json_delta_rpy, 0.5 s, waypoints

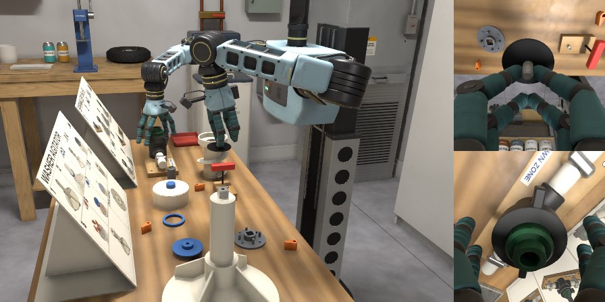R 495 -120 93, 0 0 -100, 78 62 0, 112, tips 18 -66 131, 19 66 131, -19 67 131, -19 -67 131. L 372 319 230, -21 0 -98, 0 -100 0, 7, tips 19 10 130, 19 -14 131, -19 -7 130, -19 4 130. Base. Camera 636 1230 568, -26 -89 -37, -96 27 2

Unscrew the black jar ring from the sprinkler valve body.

{"right": {"position": {"x": 0.4, "y": 0.1, "z": 4.1}, "rotation": {"roll": -0.1, "pitch": 0.1, "yaw": -25.7}, "thumb": {"thumb_x": -0.1, "thumb_y": -0.6, "thumb_z": -0.5}, "index": {"index_x": 0.0, "index_y": 0.4, "index_z": -0.2}, "middle": {"middle_x": 0.0, "middle_y": -0.2, "middle_z": 0.6}, "ring": {"ring_x": 0.0, "ring_y": 0.0, "ring_z": 0.1}}, "left": {"position": {"x": 0.2, "y": -0.2, "z": 0.1}, "grip": 0.00, "thumb": {"thumb_x": 0.0, "thumb_y": -5.2, "thumb_z": -2.1}, "index": {"index_x": 0.0, "index_y": 9.7, "index_z": -3.9}, "middle": {"middle_x": 0.0, "middle_y": 8.8, "middle_z": -4.2}, "ring": {"ring_x": 0.0, "ring_y": -8.5, "ring_z": -4.3}}, "base": {"forward": 0.0, "left": 0.1, "turn_left": 0.0}}
